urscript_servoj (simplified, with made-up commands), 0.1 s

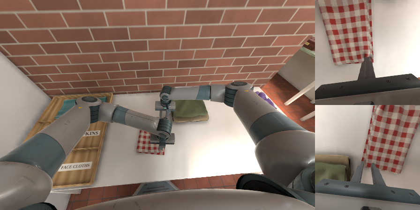R joints 68 26 -97 90 70 -71 -105, 591 -106 853, 0 3 -100, 13 99 3, 29. L joints 65 6 -108 109 59 -82 102, 374 -59 852, 0 3 -100, -14 -99 -3, 0. Torso joints 860. Base. Head -7 51. Camera 133 -8 1580, 63 -7 -78, -11 -99 0
right: servoj([1.1853, 0.4570, -1.7014, 1.5666, 1.2199, -1.2477, -1.8247])
right: rq_move(197)
left: servoj([1.1379, 0.1033, -1.8907, 1.9095, 1.0372, -1.4279, 1.7866])
left: rq_move(255)
set_torso([0.860])
set_base([0.000, 0.000, 0.0000])
set_head([-0.1136, 0.8838])

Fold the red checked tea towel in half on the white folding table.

right: servoj([1.1621, 0.4248, -1.7285, 1.5039, 1.2006, -1.2342, -1.8364])
left: servoj([1.0972, 0.1127, -1.9150, 1.8798, 0.9870, -1.3788, 1.7735])
